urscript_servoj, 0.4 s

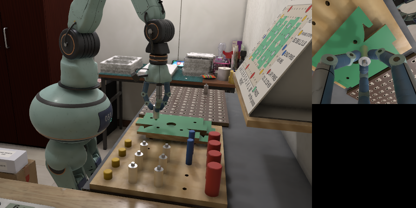R joints 25 15 128 2 33 -135, 339 -160 992, 0 -1 -100, -31 95 -1, 15, tips 0 -15 145, 14 8 146, -13 7 146. Torso joints 320. Base. Camera 500 -1054 1311, -17 93 -32, 98 19 3
servoj([0.4350, 0.2654, 2.2257, 0.0409, 0.5834, -2.3560])
rq_move(228)
set_thumb([0.000, -0.015, 0.145])
set_index([0.014, 0.008, 0.146])
set_middle([-0.013, 0.007, 0.146])
set_torso([0.320])
set_base([0.000, 0.000, 0.0000])

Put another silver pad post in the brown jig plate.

servoj([0.1593, 0.2058, 2.3261, 0.0223, 0.5408, -2.0661])
rq_move(213)
set_thumb([0.000, 0.011, 0.129])
set_index([-0.020, -0.012, 0.118])
set_middle([0.021, -0.011, 0.118])
